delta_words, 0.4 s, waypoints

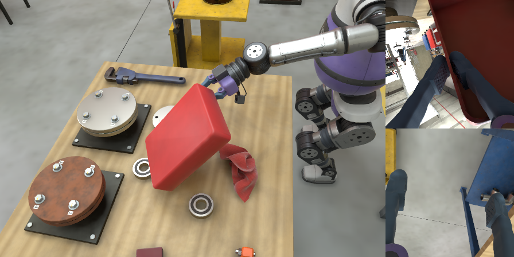R 259 609 1238, 0 100 0, -20 0 -98, 100. L -34 605 604, -85 38 -36, 37 -6 -93, 2. Camera 809, -5 77 64, 100 6 0

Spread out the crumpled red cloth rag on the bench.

R right 0 L right 21 up 56 away 17 tipaway 20 ccw 3 tipleft 10 close 2
